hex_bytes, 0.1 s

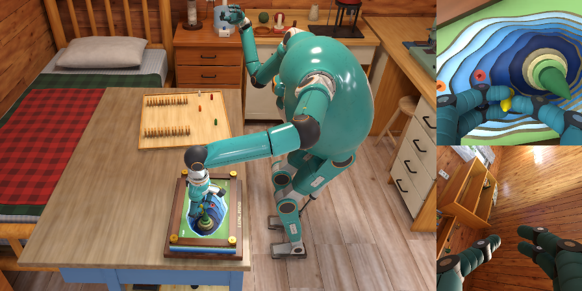R 45 576 1741, -42 -56 -72, 87 -47 -15, 20, tips 0 -20 145, 12 18 147, -12 18 147. L -51 887 785, 2 100 8, -42 8 -91, 0, tips 0 10 128, 12 -7 130, -12 -8 130. Base. Camera 1765, 0 62 78, 100 0 0

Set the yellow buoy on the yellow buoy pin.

800800800800800800D5F80080080080080080080080080080480580C800800800FFF80080C8058007E37FF8007F080A800800800
